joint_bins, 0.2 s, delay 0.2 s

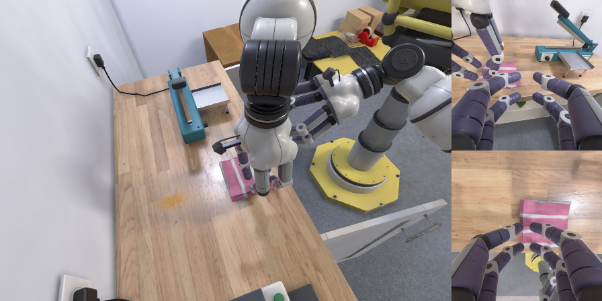R joints 105 1 -111 43 -65 87 -32, 908 -68 921, 0 0 -100, -34 -94 0, 14, tips 29 -20 235, 29 20 235, -29 20 235, -29 -19 234. L joints 68 16 -72 114 -157 73 -27, 753 -153 948, 73 -49 -48, -51 -85 9, 28, tips 29 27 234, 29 -27 235, -29 -27 234, -29 27 235. Torso joints 530. Camera 1152 145 1469, -34 -51 -79, -76 64 -8

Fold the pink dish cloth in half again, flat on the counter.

123 115 123 108 125 139 122 18 128 128 128 128 128 128 128 128 128 128 128 128 128 128 128 128 128 128 128 36 128 128 128 128 128 128 128 128 128 128 128 128 128
